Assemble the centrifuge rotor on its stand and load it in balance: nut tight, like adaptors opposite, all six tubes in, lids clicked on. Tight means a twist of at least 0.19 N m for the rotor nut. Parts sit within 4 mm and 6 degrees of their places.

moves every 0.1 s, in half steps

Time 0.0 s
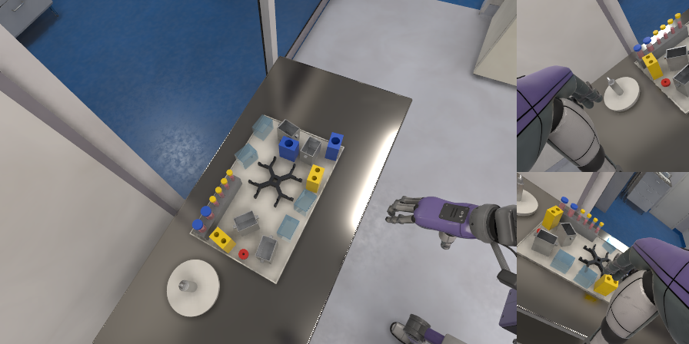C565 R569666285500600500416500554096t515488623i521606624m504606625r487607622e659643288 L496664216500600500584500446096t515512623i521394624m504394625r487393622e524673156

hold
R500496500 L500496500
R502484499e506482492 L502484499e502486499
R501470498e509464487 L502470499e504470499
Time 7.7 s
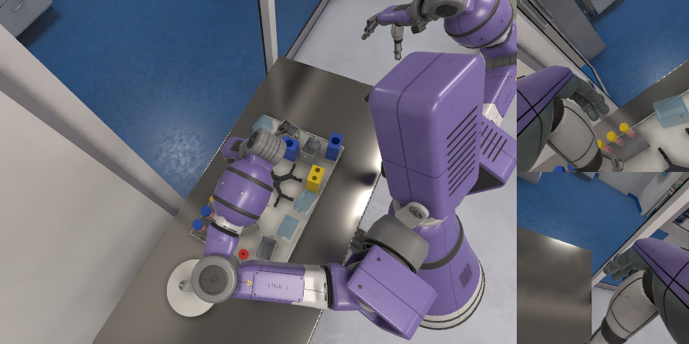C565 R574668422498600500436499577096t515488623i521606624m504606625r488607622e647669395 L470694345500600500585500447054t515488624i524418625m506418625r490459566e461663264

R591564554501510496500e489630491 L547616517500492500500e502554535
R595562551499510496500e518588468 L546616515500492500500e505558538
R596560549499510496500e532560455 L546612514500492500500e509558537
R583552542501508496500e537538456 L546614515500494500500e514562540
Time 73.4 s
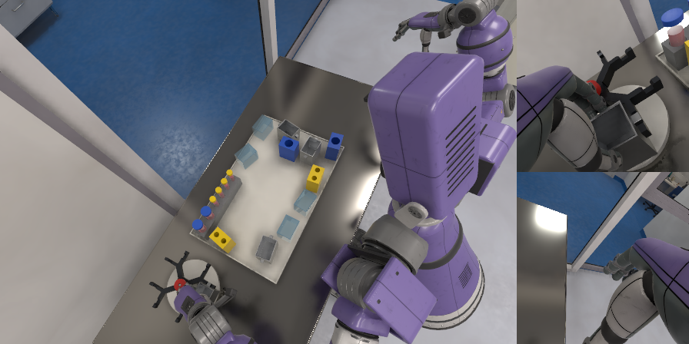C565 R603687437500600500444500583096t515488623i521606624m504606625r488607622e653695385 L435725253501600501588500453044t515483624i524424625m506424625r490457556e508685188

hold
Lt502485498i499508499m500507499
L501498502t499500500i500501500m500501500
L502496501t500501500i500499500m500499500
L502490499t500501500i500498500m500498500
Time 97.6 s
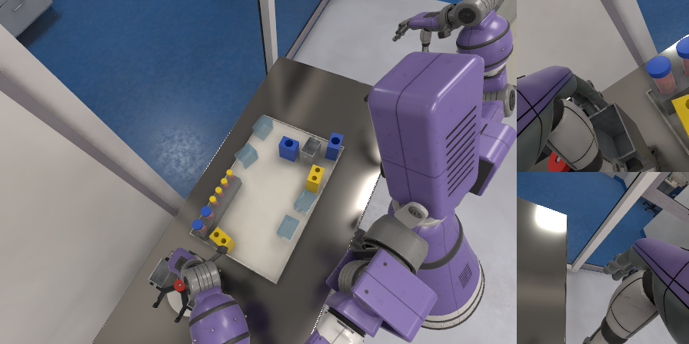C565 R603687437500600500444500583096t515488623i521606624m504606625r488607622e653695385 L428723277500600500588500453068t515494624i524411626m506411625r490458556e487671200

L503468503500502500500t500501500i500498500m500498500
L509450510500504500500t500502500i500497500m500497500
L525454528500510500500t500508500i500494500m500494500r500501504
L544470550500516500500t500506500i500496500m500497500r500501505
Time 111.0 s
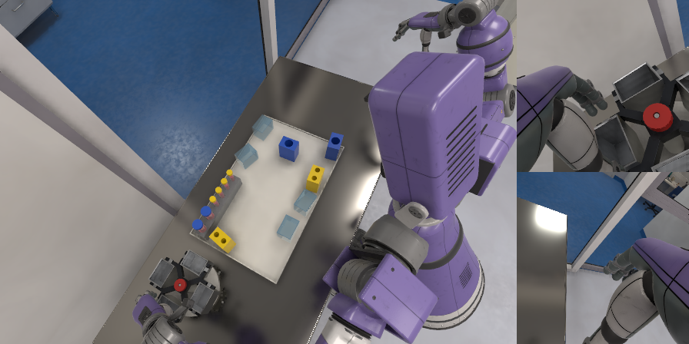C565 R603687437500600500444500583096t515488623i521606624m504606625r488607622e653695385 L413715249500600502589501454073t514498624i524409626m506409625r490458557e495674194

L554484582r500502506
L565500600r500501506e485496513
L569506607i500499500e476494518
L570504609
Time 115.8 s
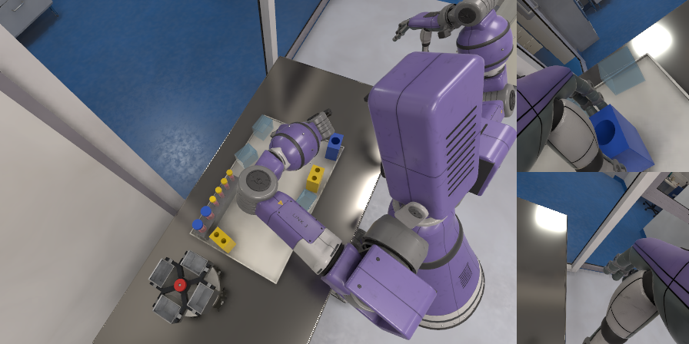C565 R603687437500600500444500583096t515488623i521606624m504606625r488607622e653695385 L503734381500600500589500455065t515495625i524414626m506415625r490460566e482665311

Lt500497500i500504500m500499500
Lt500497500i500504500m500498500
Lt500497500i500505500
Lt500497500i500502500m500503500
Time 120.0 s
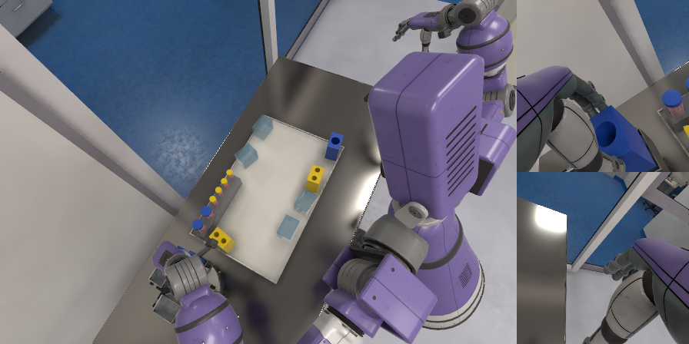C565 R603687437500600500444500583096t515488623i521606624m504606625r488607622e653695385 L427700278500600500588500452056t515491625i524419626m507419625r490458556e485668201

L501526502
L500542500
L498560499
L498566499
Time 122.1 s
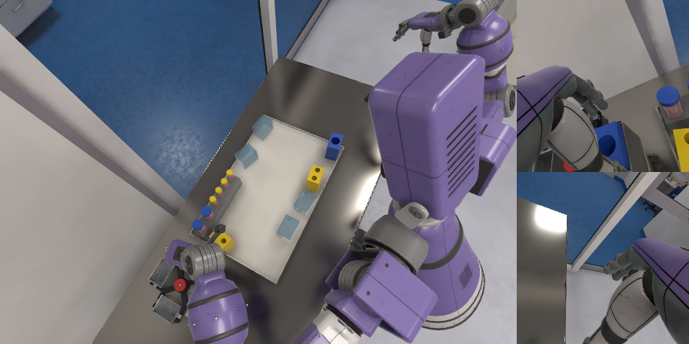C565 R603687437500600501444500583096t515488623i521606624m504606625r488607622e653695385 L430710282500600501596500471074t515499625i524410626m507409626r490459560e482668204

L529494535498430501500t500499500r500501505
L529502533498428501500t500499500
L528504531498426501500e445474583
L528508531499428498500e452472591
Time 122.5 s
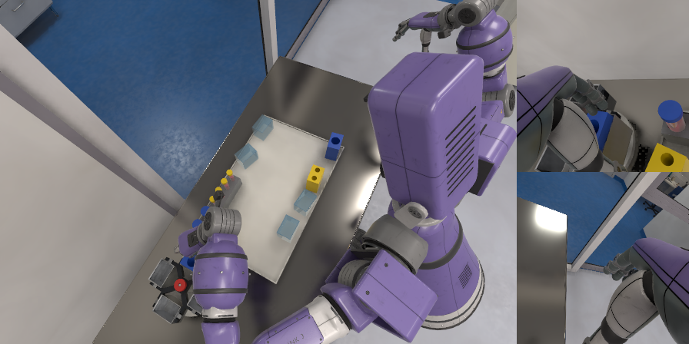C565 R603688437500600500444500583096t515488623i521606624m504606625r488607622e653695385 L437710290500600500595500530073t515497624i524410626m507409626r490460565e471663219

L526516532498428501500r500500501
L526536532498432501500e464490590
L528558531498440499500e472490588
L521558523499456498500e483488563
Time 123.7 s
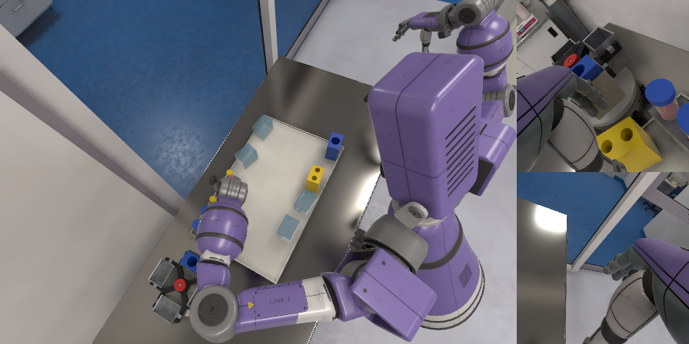C565 R603687437500600500444500583096t515488623i521606624m504606625r488607622e653695385 L445726298500600500565500576067t515494624i524412626m506412626r490460566e462661245

L502528501t500495500i500503500m500505500
L500534500i500503500
L498536501i500503500
L498524501t500498500i500500499
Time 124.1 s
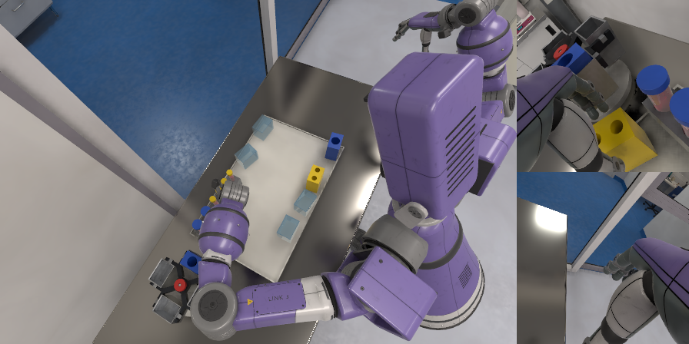C565 R603687437500600500444500583096t515488623i521606624m504606625r488607622e653695385 L445733298500600500566500576059t515490624i524415626m506416626r490460566e462664246

Lt500491500i499503500m500505499r500499498
Lt500499500i500501500m500501500r500499500
Lt500502500m500499500
Lt500499500i500502500m500503500r500500501
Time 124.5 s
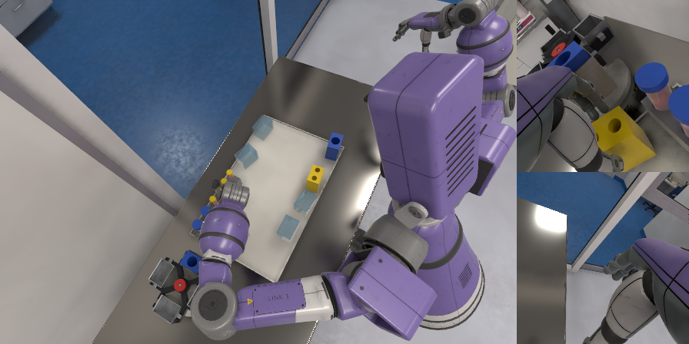C565 R603687437500600500444500583096t515488623i521606624m504606625r488607622e653695385 L445734298500600500566500576056t515488624i524416626m506417625r490459566e462665246

Lt500496500i500505500m500505500
Lm500505500
Lt500496500i500505500m500505500
Lt500496500i500505500m500505500
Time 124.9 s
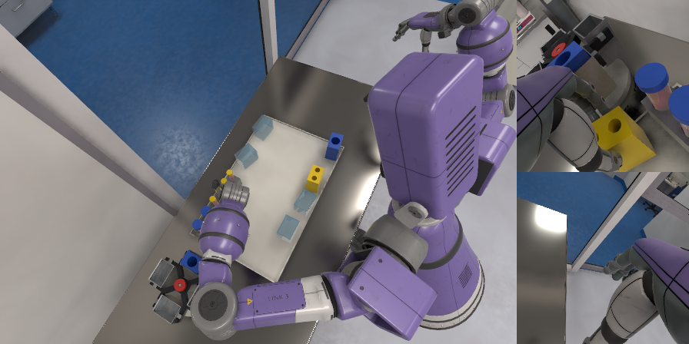C565 R603687437500600500444500583096t515488623i521606624m504606625r488607622e653695385 L445734298500600500566500576044t515483625i524422626m506424625r490459566e462665246

Lt500496500i500505500m500505500
Lt500496500i500506500m500500499
Lt500501500i500506500m500499500
Lt500495499i500503499m500503499
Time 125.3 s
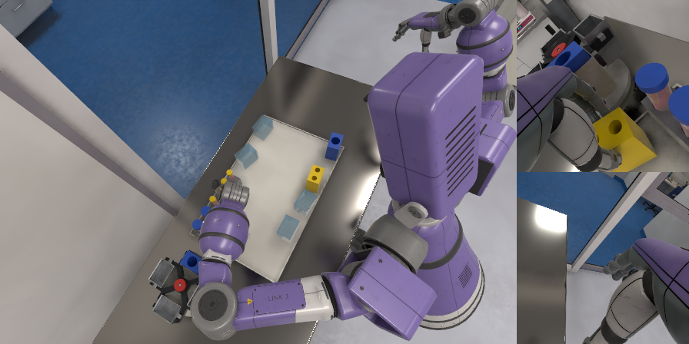C565 R603687437500600500444500583096t515488623i521606624m504606625r488607622e653695385 L445734298500600500566500576041t515482625i524427626m506425625r490459566e462665246

Lt501484497i499507498m500509498r500500498
Lt502473493i498511497m499513496r500500497
Lt503471492i498513497m499514496
Lt502471492i499514497m499514496r500500497
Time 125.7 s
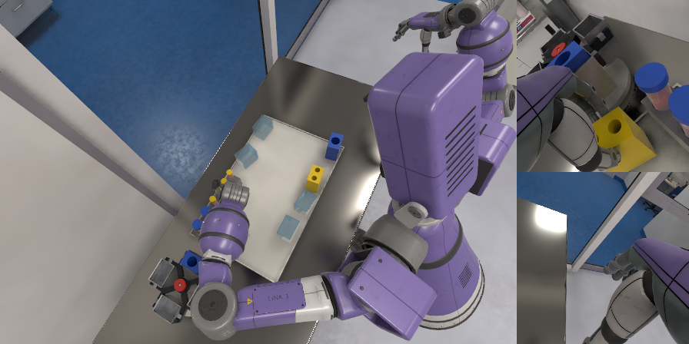C565 R603687437500600500444500583096t515488623i521606624m504606625r488607622e653695385 L445734298500600500566500576036t515479624i523427625m506428625r490459563e462665246

L500494500i499515497r500500497
L499472498500502500500
L496442493500504500500r500500497e506472484
L491410490500506500500e510452476
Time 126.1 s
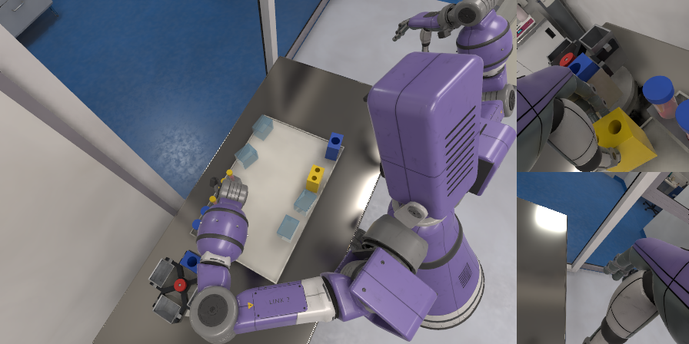C565 R603687437500600500444500583096t515488623i521606624m504606625r488607622e653695385 L444725297500600500567500574036t515479624i524428625m506428625r490459559e462662244

L488388487500510500500e515436473
Re500500500 L485382484500512500500r500499498e521432467
L484378480500516500500e524440462
L484394475500520500500
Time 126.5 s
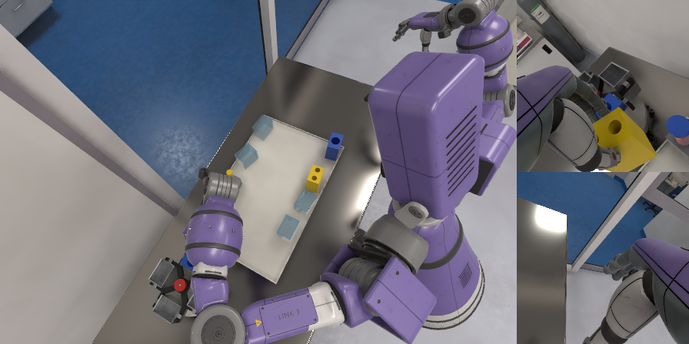C565 R603687437500600500444500583096t515488623i521606624m504606625r488607622e653695385 L441700293500600500574500567036t515479624i524428625m506428625r490458557e466649237

L479406471500526500500m500514495r500499498
L472440456500542500500
L466470443500558500500
L471492431498566501500
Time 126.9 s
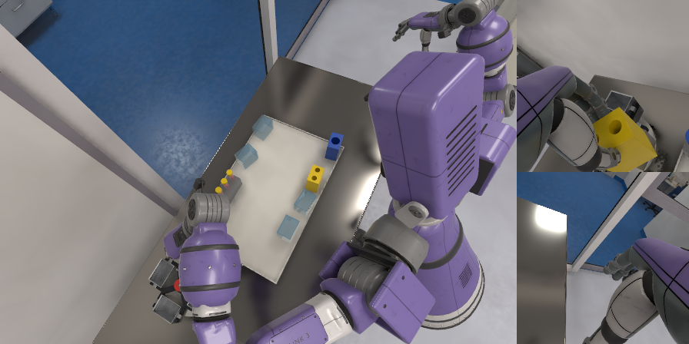C565 R603688437500600500444500583096t515488623i521606624m504606625r488607622e653695385 L435689283501600500593499537036t515480624i524428625m506428625r490457556e472651222

L478502425498572501500
L485508423500574500500
L493510421501572502500
L505518417501572502500
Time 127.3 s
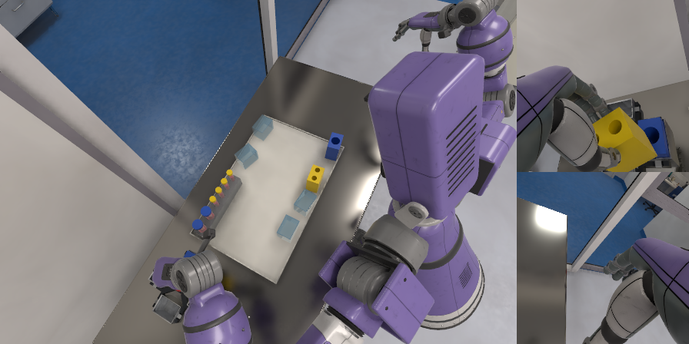C565 R603687437500600500444500583096t515488623i521606624m504606625r488607622e653695385 L432691268500600500600500491036t515480624i524428625m506428625r490457555e486668201

L515528416500568500500
L515534431500550500500
L512534450498534501500
L508520477498516501500
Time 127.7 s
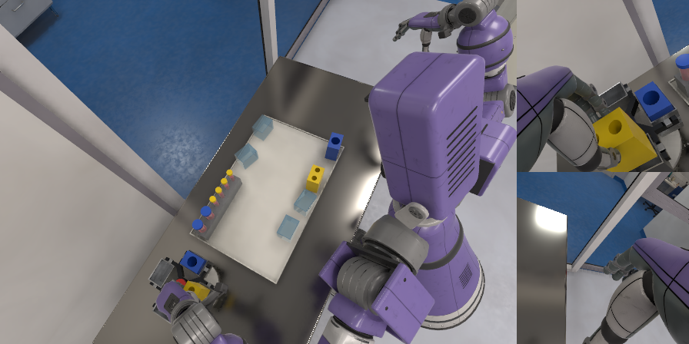C565 R603687437500600500444500583096t515488623i521606624m504606625r488607622e653695385 L435698253500600500588500453036t515480624i524428625m506428625r490457555e500682192

L502508493
L500500500
hold
hold
L500504500
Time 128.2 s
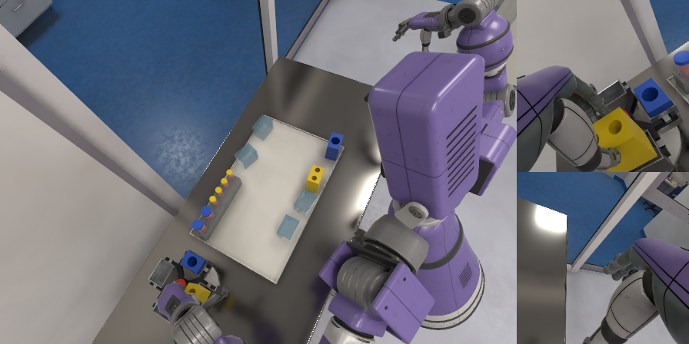C565 R603687437500600500444500583096t515488623i521606624m504606625r488607622e653695385 L435699253500600500588500453036t515480624i524428625m506428625r490457555e501683191

L498512501
L500520500
L501526502
L501542502
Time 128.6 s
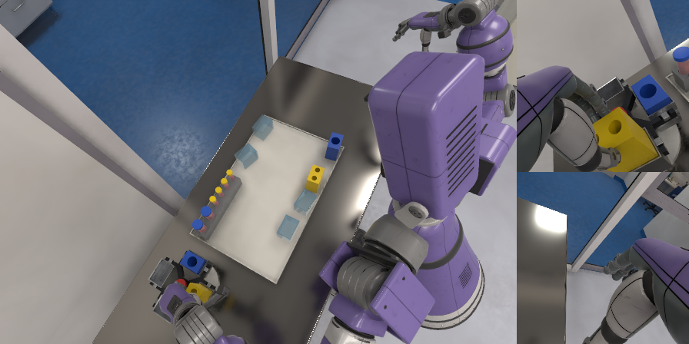C565 R603687437500600500444500583096t515488623i521606624m504606625r488607622e653695385 L435703253500600500588500453036t515480624i524428625m506428625r490457555e503684191

L501558502
L502568501t504471491
L502566499
L502546499
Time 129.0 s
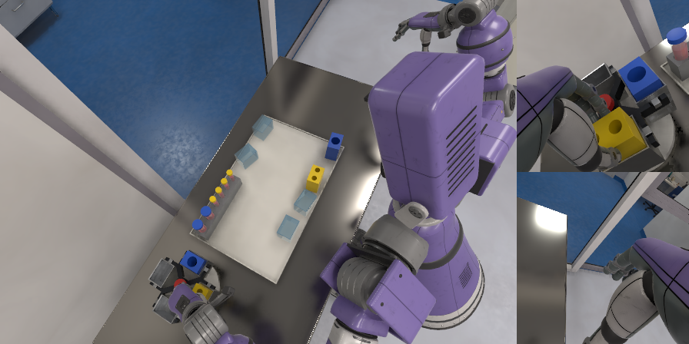C565 R603687437500600500444500583096t515488623i521606624m504606625r488607622e653695385 L435716253500600499588500453036t516479624i524428626m506428625r490457555e507685189

L501528502
L501514502
hold
hold
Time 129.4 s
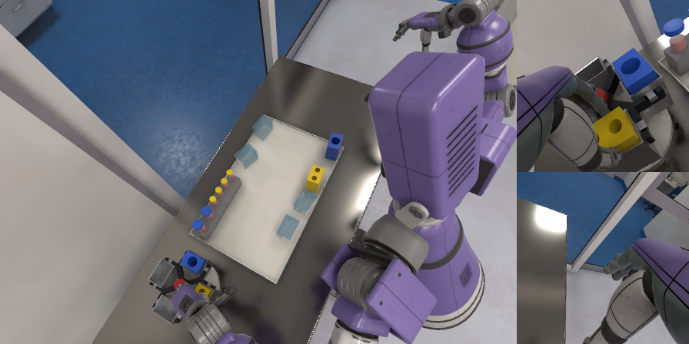C565 R603687437500600500444500583096t515488623i521606624m504606625r488607622e653695385 L435720253499600500588500453036t516479624i524428626m506428625r490457555e507685188

Lt501485497i499507498m500507498
L500500500t499500500i500501500m500501500
L498498501t500501500i500499500m500499500
L499492502t500501500i500498500m500498500
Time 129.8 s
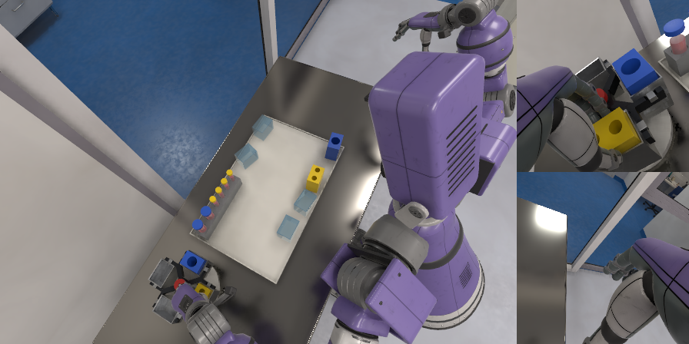C565 R603688437500600500444500583096t515488623i521606624m504606625r488607622e653695385 L435720254500600500588500453040t516482625i524426626m506427625r490457555e507685189

L503472510500502500500t500501500i500498500m500498500e489500505
L507452525500504500500t500502500i500497500m500497500e478492509
L515456556500510500500t500507500i500493500m500492500r500501504e464480513
L524472587500516500500t500512500i500488500m500487500r500502506e450466521
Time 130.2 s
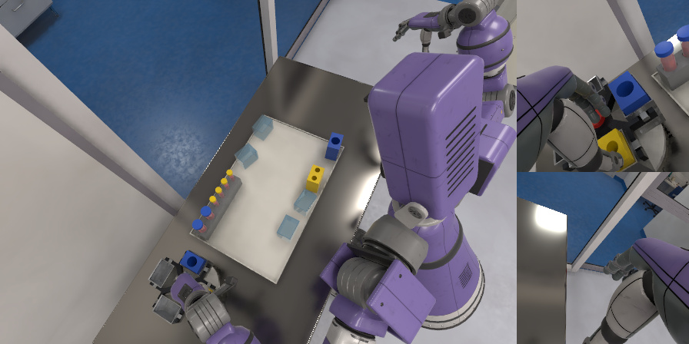C565 R603688437500600500444500583096t515488623i521606624m504606625r488607622e653695385 L437712259500600500586500450047t516485625i524423626m506422625r490458556e503683190

L531490612500520500500t500515500i500485500m500484500r500503507e438460531
L537504625500524500500i500488500r500501506
L542510627500528500500t499506500r500500504
L545510624501532498500i500498500
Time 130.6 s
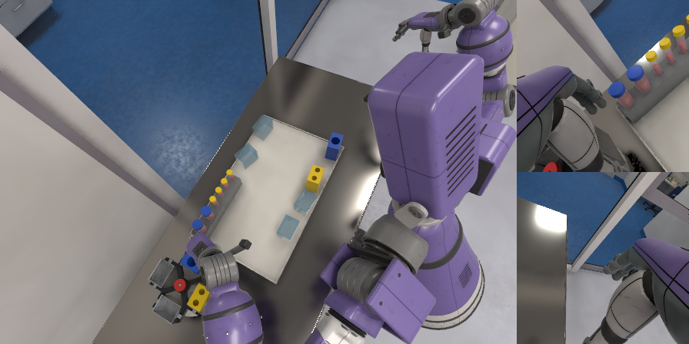C565 R603687437500600500444500583096t515488623i521606624m504606625r488607622e653695385 L446712288499600499574500433077t515500625i524407626m506407625r490460565e489673199

L553508622501534498500r500500501
L558506618502534499500r500500501
L565506620502536501500e436446588
L568506617502536499500e447446595
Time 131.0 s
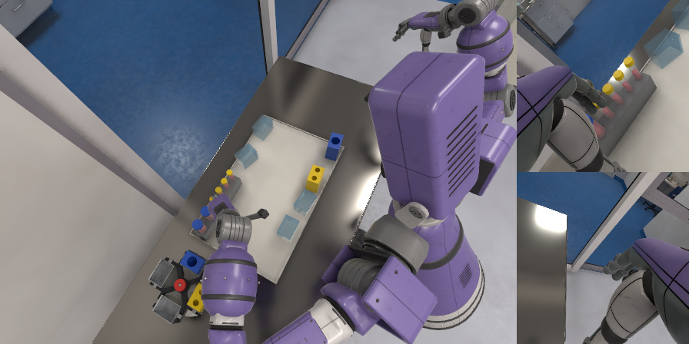C565 R603687437500600501444500583096t515488623i521606624m504606625r488607622e653695385 L458713313499600499555500417078t515500625i524407626m506407625r490460566e474661215

L572506610502536499500e453454602
L582508607502538499500e459464608
L584504600502538499500e469470607
L584506594502538499500e478476607
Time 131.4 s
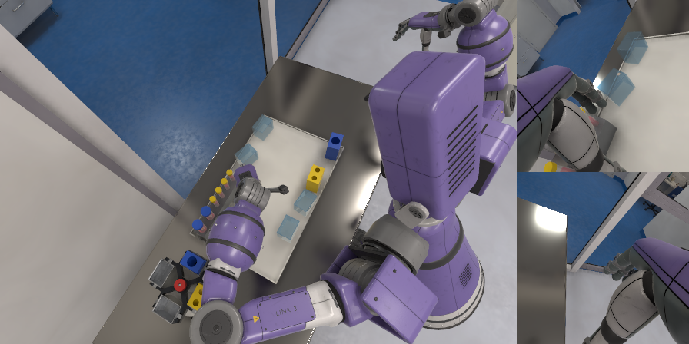C565 R603688437500600500444500583096t515488623i521606624m504606625r488607622e653695385 L476715336500600499530499405078t515500625i524407626m506407625r490460566e465652238

L588508593502538499500e485478611
L594506593502538499500
L595508587502536499500
L597510582502534499500e508498610
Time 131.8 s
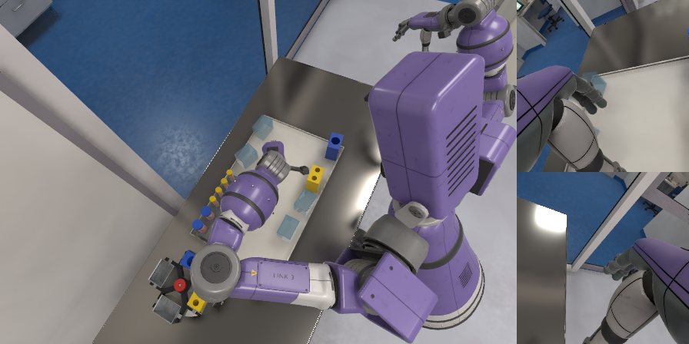C565 R603687437500600500444500583096t515488623i521606624m504606625r488607622e653695385 L497717355500600499502499400078t515500625i524407626m506407625r490460566e464649263

L604508577502534499500e520496615
L605504573502532499500e526500607
L613504573502530499500e535504611
L612508567502528499500e544504606
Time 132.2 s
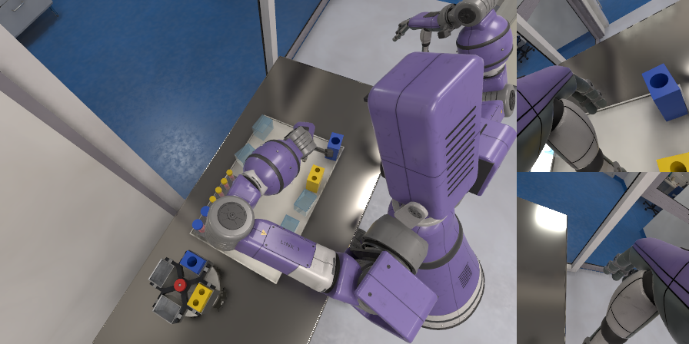C565 R603687437500600500444500583096t515488623i521606624m504606625r488607622e653695385 L520718371500600499479499402078t515500625i524407626m506407625r490460566e469648287

L614510560502526499500
L609510551502524499500
L586520537502516499500
L557528525502510499500
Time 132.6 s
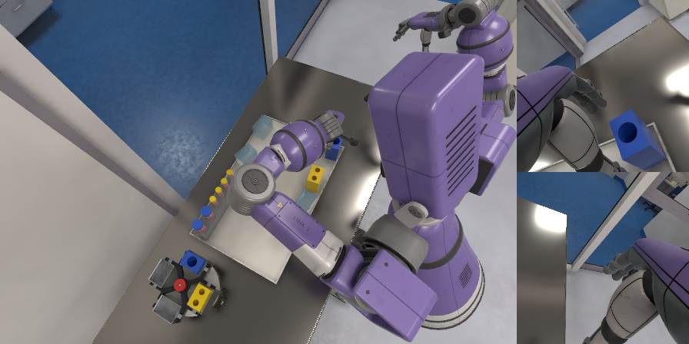C565 R603688437500600500444500583096t515488623i521606624m504606625r488607622e653695385 L541722380500600500465500406078t515500625i524407626m506407625r490460566e480651306

L527520513
L509508503
L500500500500500500500
hold
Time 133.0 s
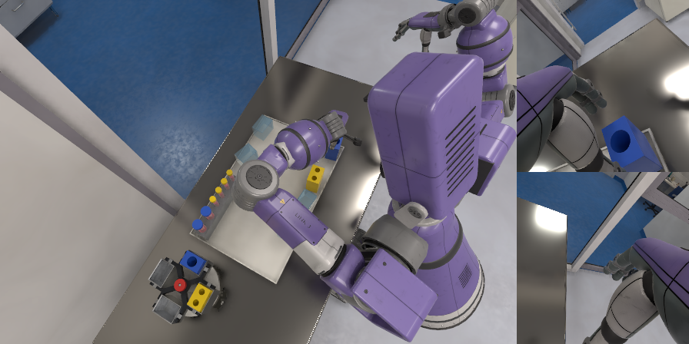C565 R603687437500600500444500583096t515488623i521606624m504606625r488607622e653695385 L543724381500600500463500407078t515500625i524407626m506407625r490460566e482653310

hold
L502522499
L503542497e502522508
L504548499e503528510
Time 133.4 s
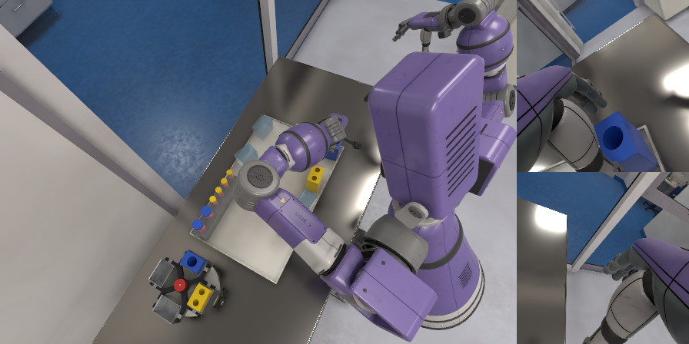C565 R603687437500600501444500583096t515488623i521606624m504606625r488607622e653695385 L544729381500600500463500407078t515500625i524407626m506407625r490460566e482656310

L500538500e502524508
L500524500
L500508500
hold
